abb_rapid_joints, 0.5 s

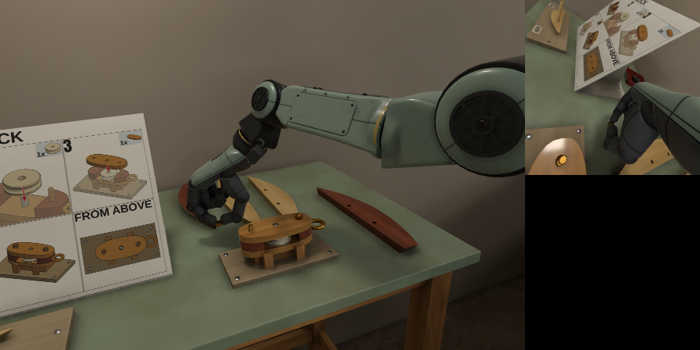R joints 31 39 53 24 -63 -42, 738 -296 45, 0 0 -100, 99 10 0, 0, tips 22 41 128, 25 68 131, 8 53 78, -13 50 70. Torso joints 725. Base. Camera 416 232 378, 36 -86 -36, -93 -36 -6
MoveAbsJ [31.4,39.1,53.3,24.0,-63.3,-42.5], vmax, fine, tool0;
g_MoveTo 0.3;
Set_thumb [22.2,41.0,128.1];
Set_index [24.8,67.6,130.7];
Set_middle [8.4,53.2,78.0];
Set_ring [-13.3,49.9,69.7];
Set_torso [724.9];
Set_base [0.0,0.0,0.0];

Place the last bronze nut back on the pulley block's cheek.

MoveAbsJ [33.6,32.9,72.4,29.0,-81.8,-50.7], vmax, fine, tool0;
g_MoveTo 0.0;
Set_thumb [22.4,44.3,126.8];
Set_index [25.5,63.8,128.7];
Set_middle [8.4,53.3,77.9];
Set_ring [-13.3,49.9,69.6];
Set_base [-0.1,0.0,0.0];
